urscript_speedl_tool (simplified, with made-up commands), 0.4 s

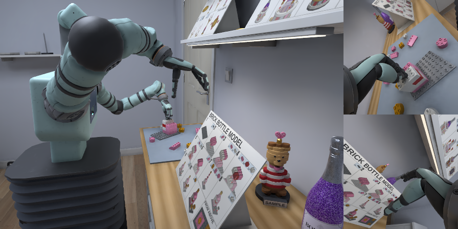R 52 121 640, 21 95 -23, 97 -24 -7, 81, tips 13 -10 103, 18 89 104, 3 89 105. L -33 400 1247, 2 100 1, -63 1 77, 0, tips 11 -41 102, 18 -37 104, 5 -41 103. Base. Camera 504, 0 29 96, 100 2 0

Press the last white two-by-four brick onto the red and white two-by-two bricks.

right: speedl(in_tool([-0.002, -0.001, 0.000, 0.00, 0.00, 0.00]), a=5)
right: rq_move(0)
right: set_thumb([0.000, 0.000, 0.000])
right: set_index([0.000, 0.000, 0.000])
right: set_middle([0.000, 0.000, 0.000])
left: speedl(in_tool([0.002, -0.001, -0.002, 0.00, 0.00, 0.00]), a=5)
left: rq_move(255)
left: set_thumb([0.000, -0.002, -0.004])
left: set_index([0.001, 0.004, -0.004])
left: set_middle([0.000, 0.001, -0.004])
set_base([0.000, 0.000, 0.000])
